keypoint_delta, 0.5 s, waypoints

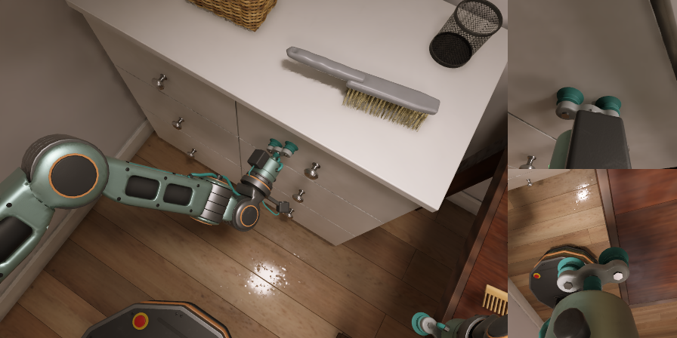R 284 574 -69, 0 100 0, 84 0 -54, 40. L 77 701 304, 54 0 84, 64 -65 -41, 40. Camera 1381, 1 95 32, 100 -1 0

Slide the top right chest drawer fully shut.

R501501501500500499500500499 L501500501500500500500500500
